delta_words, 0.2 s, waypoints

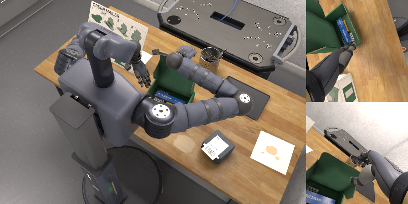R 148 1003 911, 12 96 27, 44 -30 85, 55, tips 15 12 124, 21 82 125, 5 82 126, -12 82 121, -27 84 109. L -115 1167 929, -53 83 15, -80 -55 22, 29, tips 55 -104 74, 27 -144 97, 4 -153 102, -18 -145 98, -40 -123 86. Base. Camera 2063, 0 83 55, 100 0 0

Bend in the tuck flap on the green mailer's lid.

R right 3 up 1 away 4 tipright 1 close 1t500500500i500500500m500500500r500500500l500500500 L right 4 near 4 cw 2 tipleft 1 close 1t500500500i500500500m500500501r500500499l500500500 B500500500
